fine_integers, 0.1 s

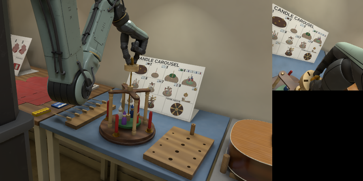R 529 36 330, 3 -2 -100, 90 -44 4, 3, tips 20 40 149, 22 70 150, 8 54 76, -14 52 68. Base. Camera -276 -415 527, 83 44 -34, 49 -87 7
52851,3598,33031,26431,16387,271,260,2038,4030,14895,2232,7012,15034,835,5388,7596,-1425,5218,6765,0,0,0

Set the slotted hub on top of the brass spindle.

52839,3605,32421,26564,16310,178,57,2230,5032,14642,2360,5993,14711,832,5389,7585,-1429,5226,6766,2,0,-1
